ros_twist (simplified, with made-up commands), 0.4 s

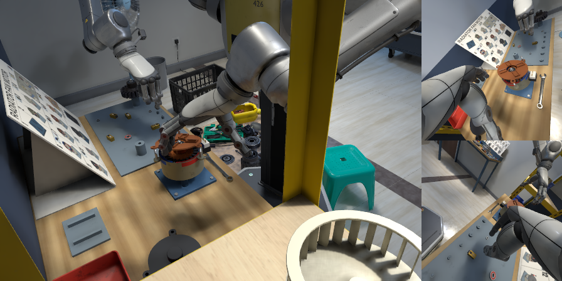R 474 -76 100, 0 -1 -100, 1 100 -1, 14, tips 15 29 134, 16 72 136, 7 47 80, -11 43 72. L 577 275 153, 0 0 -100, -57 82 0, 104, tips 6 29 124, 25 -129 124, 7 -129 125, -11 -131 120. Base. Camera 930 704 553, -53 -63 -56, -72 69 -8

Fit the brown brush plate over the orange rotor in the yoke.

right_twist: {linear: {x: 0.020, y: 0.077, z: 0.049}, angular: {x: 0.02, y: 0.02, z: 0.55}}
right_gripper: {position: 0.014}
right_thumb: {thumb_x: 0.000, thumb_y: 0.000, thumb_z: 0.000}
right_index: {index_x: 0.000, index_y: 0.000, index_z: 0.000}
right_middle: {middle_x: 0.000, middle_y: 0.000, middle_z: 0.000}
right_ring: {ring_x: 0.000, ring_y: 0.000, ring_z: 0.000}
left_twist: {linear: {x: 0.000, y: 0.000, z: 0.000}, angular: {x: 0.00, y: 0.00, z: 0.00}}
left_gripper: {position: 0.104}
left_thumb: {thumb_x: 0.000, thumb_y: 0.000, thumb_z: 0.000}
left_index: {index_x: 0.000, index_y: 0.000, index_z: 0.000}
left_middle: {middle_x: 0.000, middle_y: 0.000, middle_z: 0.000}
left_ring: {ring_x: 0.000, ring_y: 0.000, ring_z: 0.000}
cmd_vel: {linear: {x: 0.000, y: 0.000}, angular: {z: 0.000}}
